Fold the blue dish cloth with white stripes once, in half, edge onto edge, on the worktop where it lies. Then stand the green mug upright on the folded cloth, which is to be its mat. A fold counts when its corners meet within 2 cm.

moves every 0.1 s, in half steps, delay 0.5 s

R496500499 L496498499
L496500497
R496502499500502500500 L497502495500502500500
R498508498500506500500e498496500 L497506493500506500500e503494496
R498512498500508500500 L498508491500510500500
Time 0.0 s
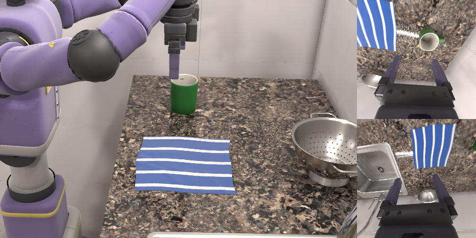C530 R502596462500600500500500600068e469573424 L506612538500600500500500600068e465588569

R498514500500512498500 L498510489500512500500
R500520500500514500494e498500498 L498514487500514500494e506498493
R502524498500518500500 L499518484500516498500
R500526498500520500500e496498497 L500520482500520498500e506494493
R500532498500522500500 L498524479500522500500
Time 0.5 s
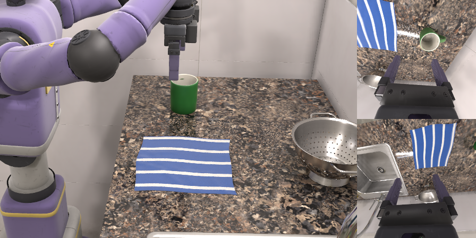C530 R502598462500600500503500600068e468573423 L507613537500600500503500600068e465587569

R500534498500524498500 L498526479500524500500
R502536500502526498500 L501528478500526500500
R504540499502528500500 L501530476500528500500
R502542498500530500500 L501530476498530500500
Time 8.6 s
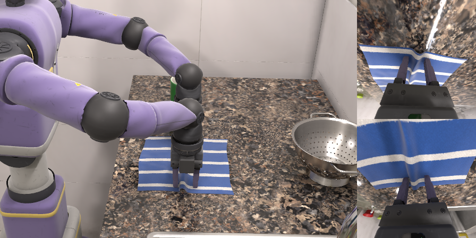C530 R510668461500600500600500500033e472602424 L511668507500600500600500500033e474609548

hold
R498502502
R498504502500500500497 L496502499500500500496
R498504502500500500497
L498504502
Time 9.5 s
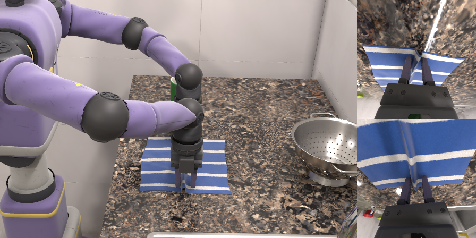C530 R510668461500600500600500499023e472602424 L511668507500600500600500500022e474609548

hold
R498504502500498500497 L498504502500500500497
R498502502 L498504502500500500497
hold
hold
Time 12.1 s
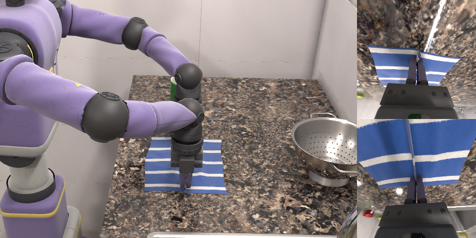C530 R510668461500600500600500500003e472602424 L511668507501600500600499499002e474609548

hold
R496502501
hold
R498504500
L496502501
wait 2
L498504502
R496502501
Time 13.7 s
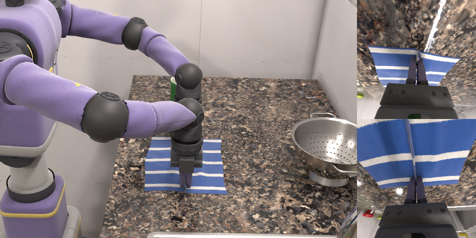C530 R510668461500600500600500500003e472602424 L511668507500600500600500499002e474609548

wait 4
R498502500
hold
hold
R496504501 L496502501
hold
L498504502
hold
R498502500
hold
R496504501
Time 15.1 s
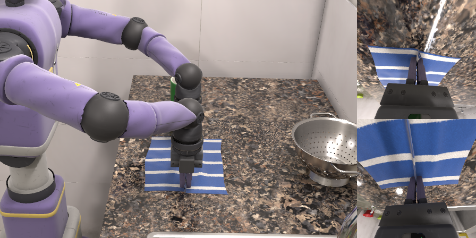C530 R510668461500600500600500500003e472602424 L511668507500600500600500499002e474609548

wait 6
L496502501
hold
R496502501 L498504502
hold
hold
R498504500
hold
hold
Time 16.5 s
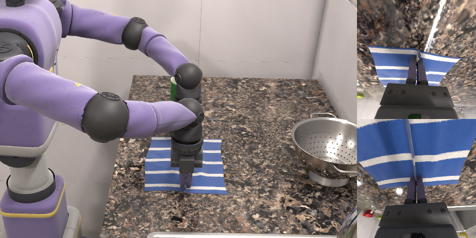C530 R510668461500600500600500500003e472602424 L511668507500600500600500499002e474609548

hold
R496502501 L496500501502498502500
R496498501 L496498501
R496492499 L496492501
R494486501 L494486501
R494480501 L492480500
R492476500 L492476500
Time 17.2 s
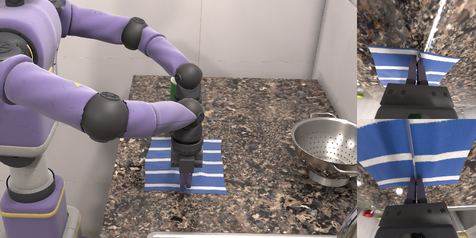C530 R510668461500600500600500500003e472602424 L511668507500600500600500499002e474609548

R492474500 L492474500
R491472502 L490472500
R487470502 L487470502
R484468501 L485468501
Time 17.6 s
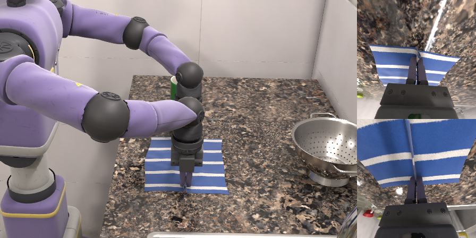C530 R510666461500600500600500500003e472601423 L511666507499600500600501500002e474609548

R482468500 L484468501
R479468502 L479466502
R475468501 L475466501
R471468500 L473468501
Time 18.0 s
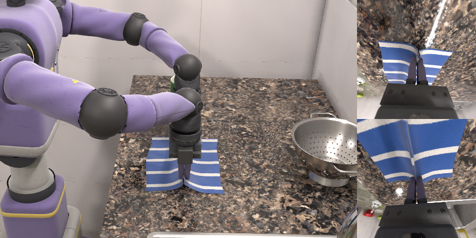C530 R509661461500600500600500500003e471598422 L510661506500600500600500500002e474606550

R469470500 L469470502
R467472501 L467472501
R465474501 L465474501
R465476501 L463478501
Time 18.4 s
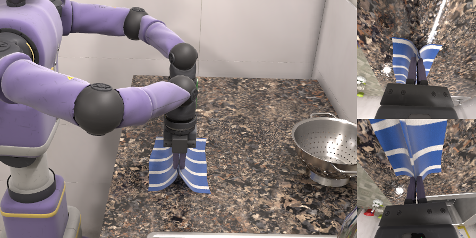C530 R505654461500600500600500500003e470595419 L507654507500600500600500500002e474603553

R465480501 L463480501
R463484501 L465484501
R463486501 L465488501e499490506
R465488501e493490493 L465490501
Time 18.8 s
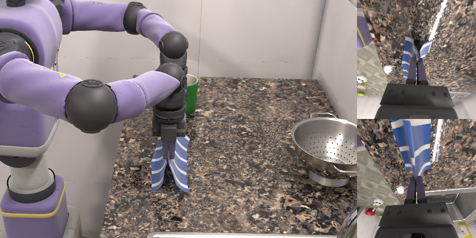C530 R499647461500600500600500500003e467591415 L501647507500600500600500500002e473601556

R467492501 L467492501
R469496502 L467494499
R471498500 L471496500
R476496499 L475496501
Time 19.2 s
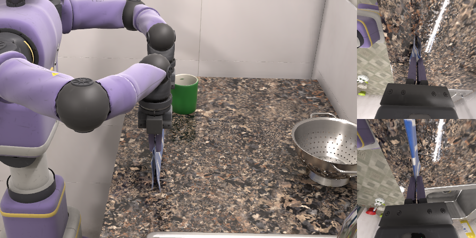C530 R492643461500600500600500500003e465589412 L493643507500600500600500500002e472599559

R478496499 L479496502
R481496502 L484498501
R487498502 L488498500
R492498500 L490498500
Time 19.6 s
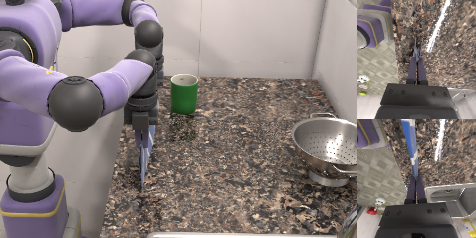C530 R484641461500600500600500500003e462588410 L485641507500600500600500500002e471597561

hold
hold
hold
hold
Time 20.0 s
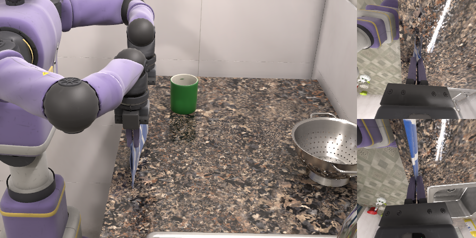C530 R480641461500600500600500500003e461588409 L482641507500600500600500500002e471597561

hold
hold
hold
hold
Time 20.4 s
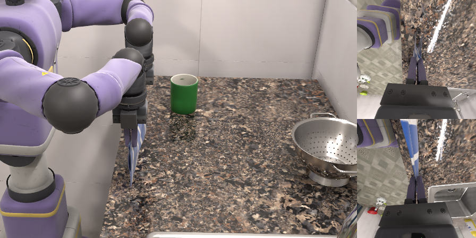C530 R480641461500600500600500500003e461588409 L481641506499600500600501500002e471597561

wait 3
R498500502
R500502502500498500500 L500502500
R502504500 L502504500
R504506499 L502506500500502500500
R504506499 L504508501
R504508501500500502500 L504508501
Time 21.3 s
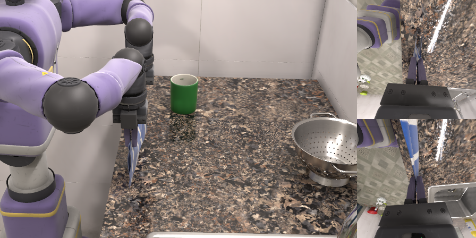C530 R480641461500600500600500500003e461588409 L481641506499600500600501500002e471597561

R506512501 L506510501500500502500
R508512500500500502500 L508512502
R510512500502500502500 L510514502500500502500
R512514500502500502500 L512514500500500502500
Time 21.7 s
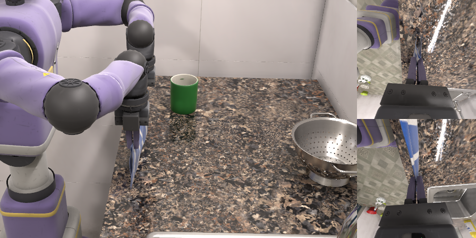C530 R481642461500600500600500501003e462589409 L482642506499600500600501499002e471598561

R512514500499500504500 L514514501499498504500
R514514501499500504500 L514514501501500504500
R516516501501500506500 L514514501501500504500
R516516501501500506500 L516516501499500506500
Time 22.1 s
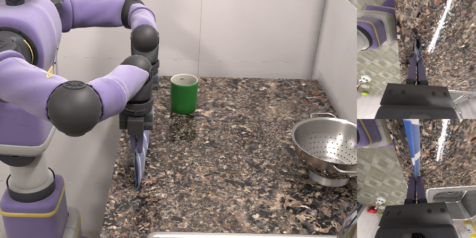C530 R483645461498600500600502501003e463590410 L484645506498600500600502499002e471599561

R516514501499500506500 L516516499498500508500
R516514501499500506500 L516514499500500508500
R516516501500500508500 L518516500501500506500
R518518502500500508500 L518518500500500508500
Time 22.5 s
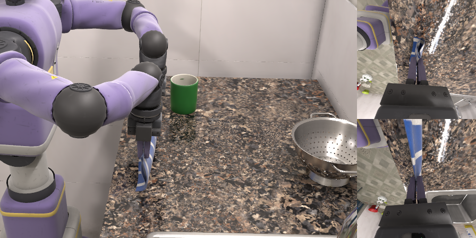C530 R487649461493600500600507501003e465592412 L488648506494600501600506500002e472601559

R518518502500500508500 L518516502500500508500
R518516500500500508500 L518516502500500508500
R518516500500500510500 L518518502500500510500
R516518501500500510500 L516516501500500510500
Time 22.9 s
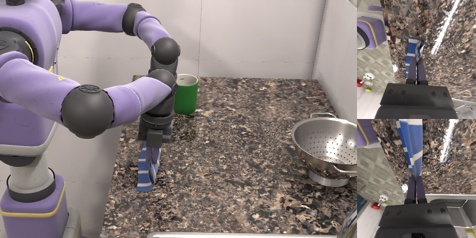C530 R491652461489599500599511500003e466593414 L492652506488599500599512500002e472602557

R516516501500500508500 L516516501500500508500
R516514499500500508500 L516514499500500508500
R516512499500500508500 L516512499500500508500
R516512499498500508500 L516512499498500508500
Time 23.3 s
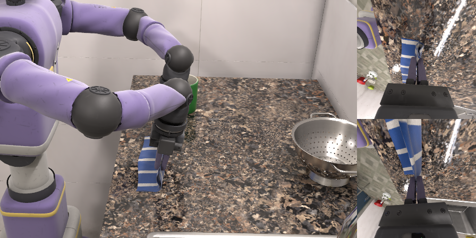C530 R496656461481598500598519500003e469596418 L497656506481598501598519499002e474604553

R516512501498500508500 L516512501498498508500
R514510501501500506500 L514510503501498506500
R512508500501500506500 L512508502501500506500
R510506500499500506500 L510508500501500506500
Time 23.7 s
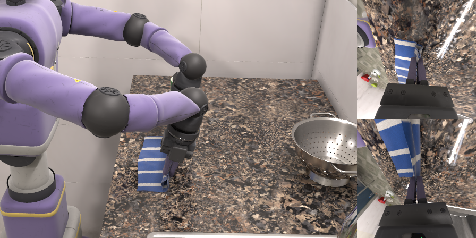C530 R500660461473596500596527500003e472599424 L501660506473596501596527499002e475606547

R510504502499500504500 L510506500501500504500
R508504502499500504500 L506504501500500502500
R504504501 L504502501500500502500
R502502500500500502500 L502502502
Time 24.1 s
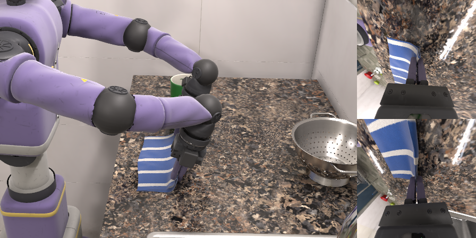C530 R505663461467595500595533500003e474602430 L506663506467595500595533500002e476607541

R500500500 L498500502500500502500
R498498502
R496498501500500500500
hold
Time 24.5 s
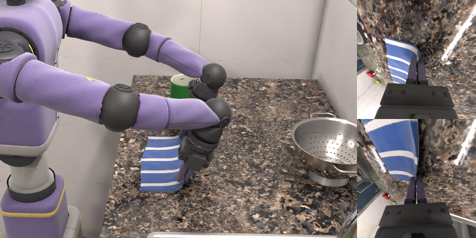C530 R508665461463593500593537500003e476604437 L509664506464593500593536500002e477608531

hold
hold
hold
hold
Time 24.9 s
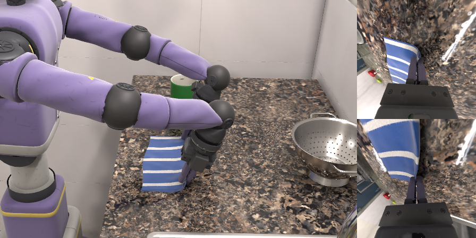C530 R509665461463593500593537500003e476604439 L510665506463593500593537500002e477608528

R492496500
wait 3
R494498499500500500513 L491498502500500500514
L491498502500500500513
hold
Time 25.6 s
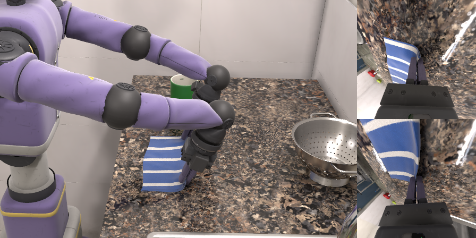C530 R509665461462593500593538500003e476604439 L510665506463593500593537500002e477608528

hold
R496496501500500498509 L491494502500500498509
R502494500499502496500 L495492503501502496500
R508494500500502492500 L499492504502502492500
R510494500500500488500 L503492505500500488500
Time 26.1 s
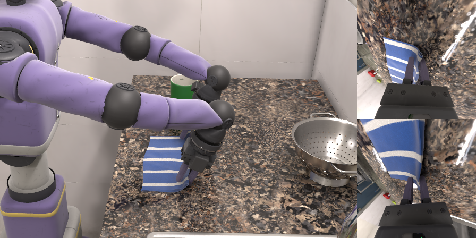C530 R509665461462593500593538500016e476604439 L510665506463593500593537500016e477608527

R510494500501500486500 L507492504499500485500
R510494500499500484500 L510492502499500485500
R514494501499500484500 L512492500499500485500
R516492499499500484500 L514492501499500484500
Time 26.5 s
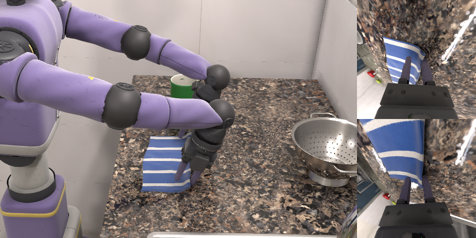C530 R509664461464593500593536500025e476604439 L511664506464593500593536499024e477607528

R516488501499500484511 L516490501499500484512
R514484501499500484500 L514484503501500484500
R512478500501500484500 L510476502499500484500
R508470500501500486500 L506470501499500484500
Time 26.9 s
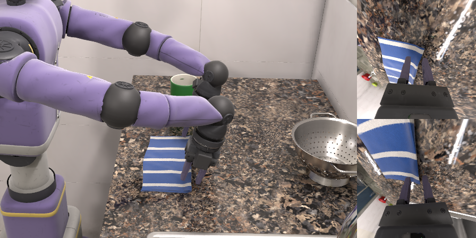C530 R513664461473596500596527500025e476602437 L514663506473596501596527499024e477606532

R502464500498500487500 L502464500499500485500
R496460501498500487500 L496460501500500488500
R492462500500500490500 L491462502500498490500
R490466500502500492500 L487468502499500494500
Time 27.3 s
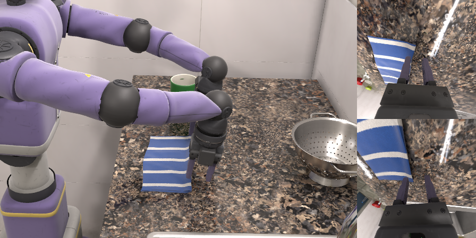C530 R517662461485599500599515499036e476600435 L518661506485599501599515499031e477605535

R490476500501500494500 L489478502499500496500
L494490501
hold
hold
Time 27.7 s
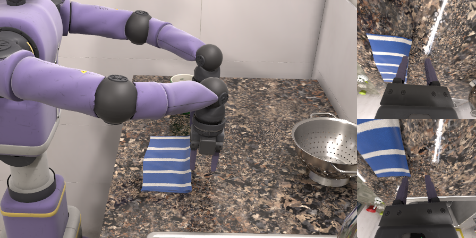C530 R519654461496600500600504499036e475596430 L520654506496600501600504499036e477601541

hold
hold
hold
R498498502
